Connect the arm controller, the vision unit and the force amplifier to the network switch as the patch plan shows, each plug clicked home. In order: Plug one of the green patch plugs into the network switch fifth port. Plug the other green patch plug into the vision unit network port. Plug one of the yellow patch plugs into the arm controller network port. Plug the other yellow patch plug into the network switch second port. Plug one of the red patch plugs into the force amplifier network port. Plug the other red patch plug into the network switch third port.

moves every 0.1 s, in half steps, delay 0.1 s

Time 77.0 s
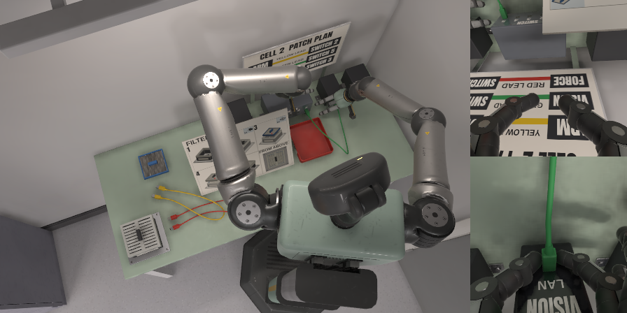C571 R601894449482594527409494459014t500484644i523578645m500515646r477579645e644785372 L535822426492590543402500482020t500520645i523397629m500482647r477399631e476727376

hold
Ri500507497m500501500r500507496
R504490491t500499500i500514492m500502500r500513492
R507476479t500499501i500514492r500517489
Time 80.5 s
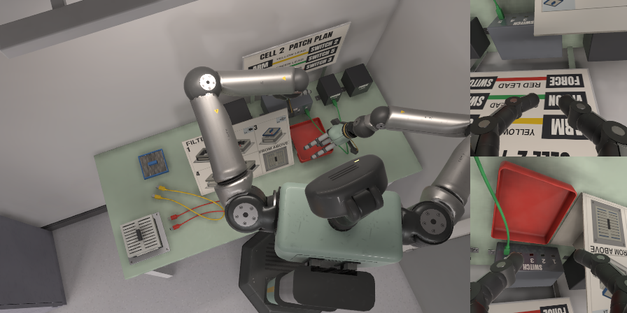C571 R579860394460589522430486429054t500463645i523603629m500535646r477602629e673764357 L532823424492590543402500482020t500520645i523397629m500482647r477399631e473727374

R512496503e508496492 B496506502
R515496505 B496506502
R517498505 B495507502
R519500506 B495507502
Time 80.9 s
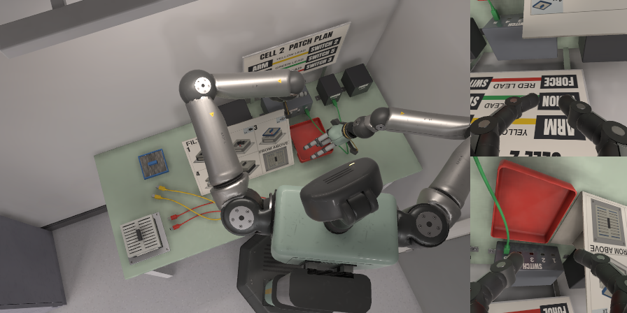C571 R579859394460589522430486430054t500463645i523603629m500535646r477602629e672763354 L528822422492590543402500481020t500520645i523397629m500482647r477399631e469727372

R518500508500502500500 B495507503
R520498509 B494508503
R523498508 B493509502
R523498508 B493509502
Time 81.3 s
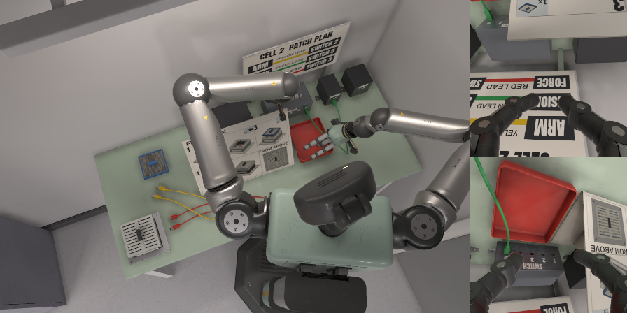C571 R579860394460589522430486430054t500463645i523603629m500535646r477602629e670763351 L524823420491590543402500480020t500520645i523397629m500482647r477399631e465727369

R523498508500502500500 B494509503
R525500509 B493510503
R526500510 B492511503
R526498510 B492511504
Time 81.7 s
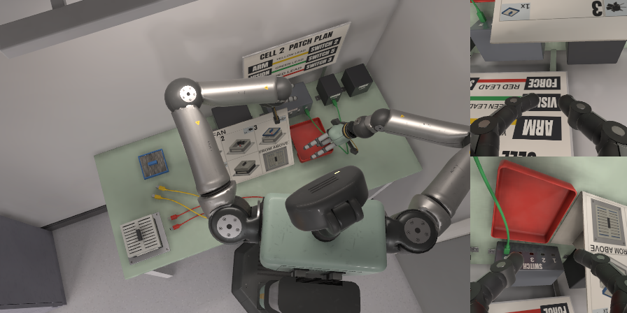C571 R579860394460589522430486430054t500463645i523603629m500535646r477602629e668763346 L518823417491590543402500480020t500520645i523397629m500482647r477399631e459727366

R526496510500502500500 B493511504
R528498510 B492511503
R529500513 B491512503
R532500512501502498500 B491512504
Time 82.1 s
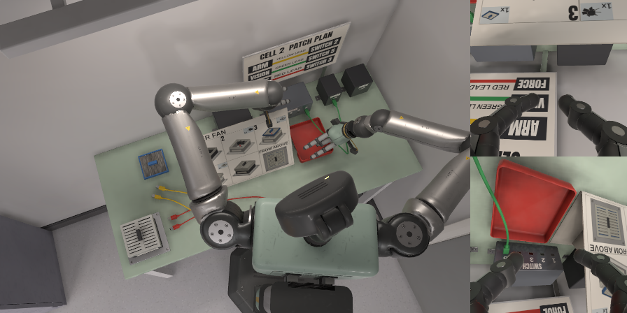C571 R579860394460589522430486430054t500463645i523603629m500535646r477602629e665763341 L511823414491590543402500479020t500520645i523397629m500482647r477399631e453727361

R530498511e508490492 B492512504
R530498511500502500500 B491512504
R531498514 B491513504
R533498515500502500500 B491513504
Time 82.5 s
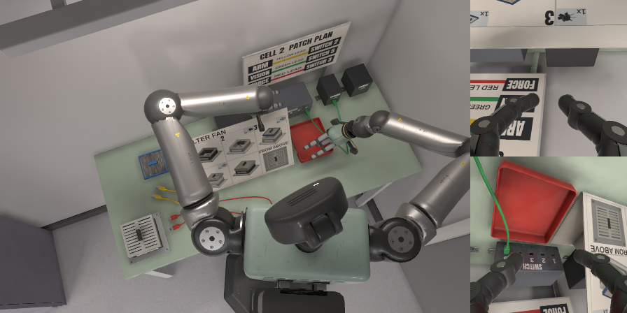C571 R579860394460589522430486430054t500463645i523603629m500535646r477602629e661762336 L504823410490590543403500477020t500520645i523397629m500482647r477399631e446727357

R533498515 B490513504
R534498513 B490513504
R535498511500502500500 B490514504
R536498514 B490514504
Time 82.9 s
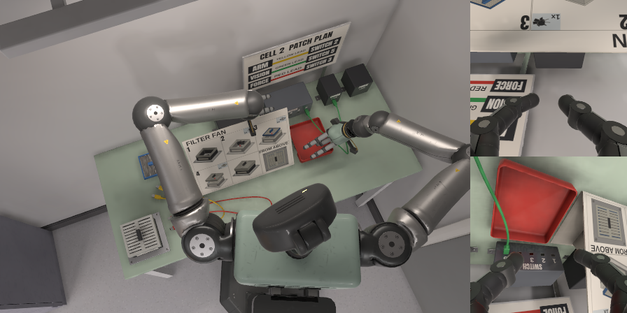C571 R579860394460589522431486429054t500463645i523603629m500535646r477602629e656762331 L496823405489590543403500476020t500520645i523397629m500482647r477399631e439727352

R533498515 B490514504
R535498515500502500500 B490514504
R536498514 B490514504
R536498514501502498500 B490514505
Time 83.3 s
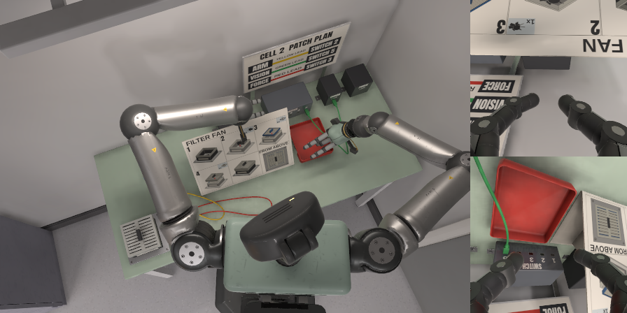C571 R579860394460589521431485430054t500463645i523603629m500535646r477602629e651762326 L488823401489590543403500475020t500520645i523397629m500482647r477399631e432727346

R536498514501502498500 B490514505
R533498515 B490514504
R535498515500502500500e503496499 B490514504
R536498514e500492500 B490514504
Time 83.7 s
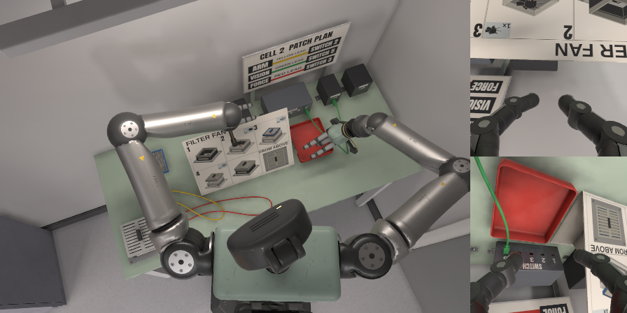C571 R579860394460589521431486429054t500463645i523603629m500535646r477602629e645762322 L480823396488590543404500474020t500520645i523397629m500482647r477399631e424727341

R536498514502502501500 B489514505
R536498514 B489514505
R534498513500502500500 B490514504
R533498515 B491514504
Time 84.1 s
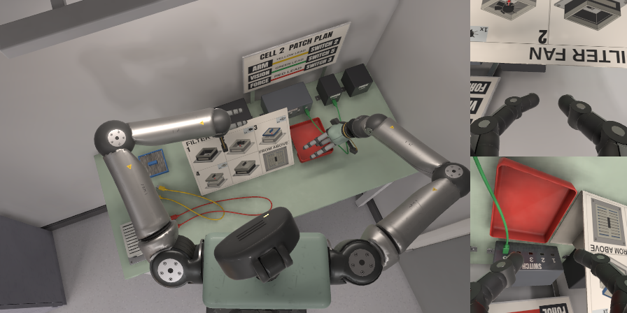C571 R578860394459589522431486429054t500463645i523603629m500535646r477602629e639761318 L472823391488590542404500472020t500520645i523397629m500482647r477399631e417727335

R533498515500502500500 B490514504
R533498515501502498500 B490514504
R532498512501502498500 B490513504
R532496512500502500500 B491513504
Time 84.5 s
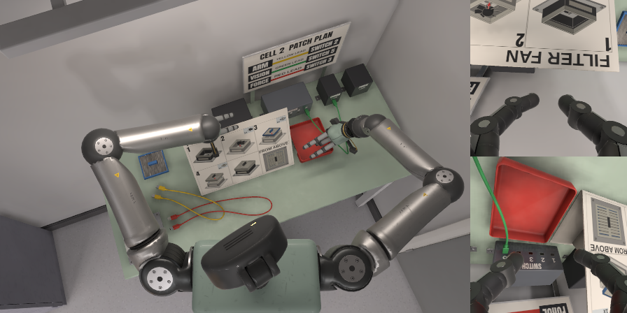C571 R578860394460589522431486429054t500463645i523603629m500535646r477602629e633761314 L464823386487590542404500471020t500520645i523397629m500482647r477399631e410727329

R532498512500502500500 B491513504
R531498514 B491513504
R529498513500502500500 B491512504
R528498510 B491512504
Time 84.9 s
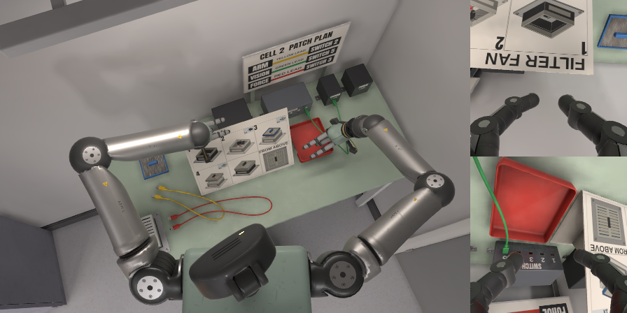C571 R578860394460589522431486429054t500463645i523603629m500535646r477602629e626762312 L456823381487590542405500470020t500520645i523397629m500482647r477399631e403727324

R530498511 B491512504
R528498510501502498500 B492511503
R526496511 B493511503
R527498512 B492511503
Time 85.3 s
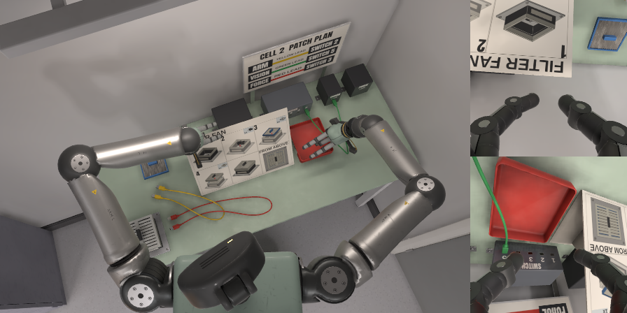C571 R578860394460589522431486429054t500463645i523603629m500535646r477602629e620762310 L450822377486590542405500469020t500520645i523397629m500482647r477399631e397727320

R524498511500502500500 B492510503
R523498508 B493510503
R524498506 B493510503
R523498508 B493509503
